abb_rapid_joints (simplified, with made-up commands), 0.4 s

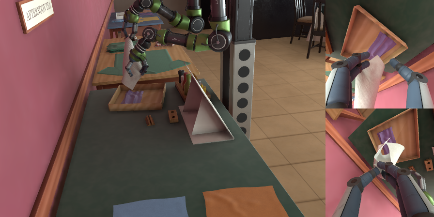R joints -19 -7 133 -31 -82 -139, 475 -154 378, 25 2 -97, -86 46 -21, 0, tips 0 -4 146, 12 2 146, -12 4 148. L joints -25 -11 112 -17 -59 -124, 452 37 222, 12 -35 -93, 94 34 0, 44, tips 0 31 146, 12 -30 147, -12 -30 147. Torso joints 840. Base. Camera 460 1632 743, -8 -90 -42, -99 12 -7
T_ROB_R: MoveAbsJ [-18.8,-6.6,133.1,-30.6,-82.3,-139.3], v10, fine, tool0;
T_ROB_R: g_MoveTo 0.0;
T_ROB_R: Set_thumb [0.0,-4.2,145.6];
T_ROB_R: Set_index [11.5,2.2,146.2];
T_ROB_R: Set_middle [-11.5,3.5,148.1];
T_ROB_L: MoveAbsJ [-25.3,-11.4,111.6,-17.3,-58.9,-123.7], v10, fine, tool0;
T_ROB_L: g_MoveTo 44.5;
T_ROB_L: Set_thumb [0.0,31.3,145.6];
T_ROB_L: Set_index [11.5,-30.4,146.8];
T_ROB_L: Set_middle [-11.5,-30.2,146.8];
Set_torso [840.4];
Set_base [0.0,0.0,0.0];

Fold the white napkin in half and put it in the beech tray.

T_ROB_R: g_MoveTo 0.4;
T_ROB_R: Set_thumb [0.0,15.9,134.1];
T_ROB_R: Set_index [11.5,-12.5,138.7];
T_ROB_R: Set_middle [-11.5,-15.2,138.4];
T_ROB_L: MoveAbsJ [-25.1,-11.5,111.7,-16.9,-58.6,-123.8], v10, fine, tool0;
T_ROB_L: g_MoveTo 44.7;
T_ROB_L: Set_thumb [0.0,31.0,145.5];
T_ROB_L: Set_index [11.5,-30.7,147.0];
T_ROB_L: Set_middle [-11.5,-30.3,146.8];
Set_base [0.0,0.2,0.0];
